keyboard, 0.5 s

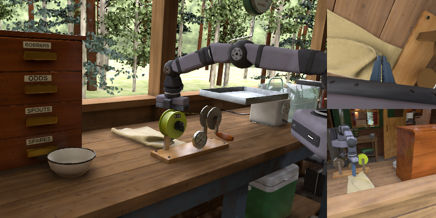R 56 360 1212, 5 100 3, 84 -3 -55, 4. Camera 398, 1 20 98, 100 -6 0

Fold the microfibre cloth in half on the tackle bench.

> d9 f1 s12 k2 e3 l2
